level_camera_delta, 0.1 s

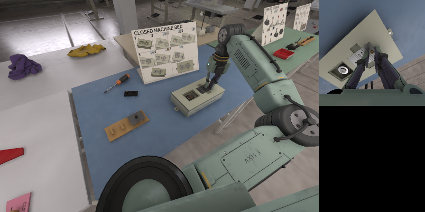R 270 412 486, 0 100 0, 100 0 -9, 14. Base. Head -13 51. Camera 491, 0 77 63, 100 0 0

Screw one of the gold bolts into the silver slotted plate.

R500500500500500500486 B500500500 E500500
